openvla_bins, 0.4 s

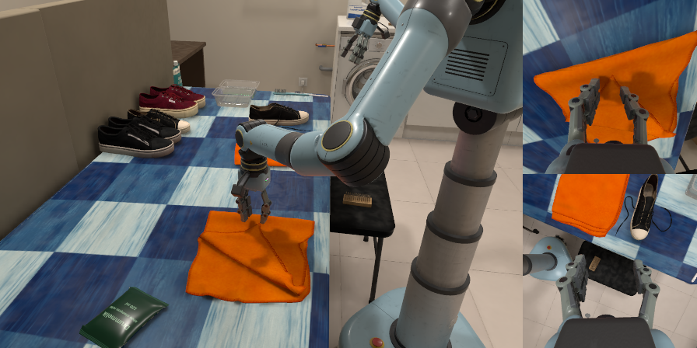R 325 -432 1489, -43 83 36, -27 -50 82, 75. L -16 112 1032, 1 87 49, 91 20 -37, 35. Camera 1391, 1 -87 -49

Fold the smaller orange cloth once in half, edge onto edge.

128 128 128 128 128 128 183 130 144 140 128 131 131 87
